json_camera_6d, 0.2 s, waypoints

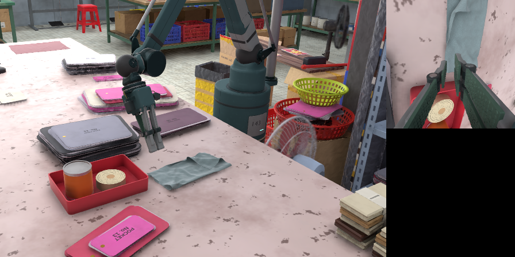R -145 62 1504, 31 95 4, 62 -18 -76, 18. Camera 1515, 3 -91 -41
{"arm": {"position": [-0.145, 0.062, 1.504], "rotation": [0.720, -0.262, 0.643, 0.620, -0.175, -0.765], "gripper": 0.018}}

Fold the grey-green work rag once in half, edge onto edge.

{"arm": {"position": [-0.137, 0.063, 1.504], "rotation": [0.764, -0.255, 0.593, 0.577, -0.143, -0.804], "gripper": 0.018}}
